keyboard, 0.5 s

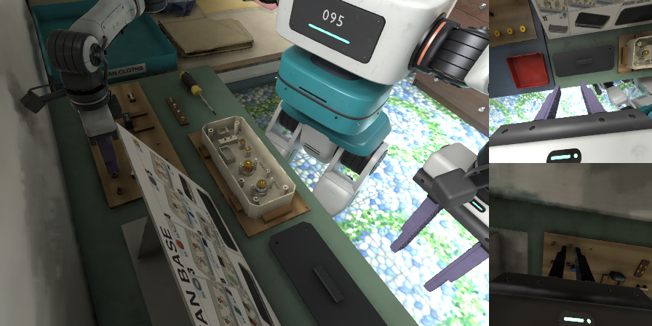R -240 537 463, 0 100 0, -48 0 88, 21. L 273 394 194, 0 100 0, -47 0 88, 50. Base. Camera 583, 7 74 67, 100 -9 0

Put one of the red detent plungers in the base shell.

R> a1 f6 x4
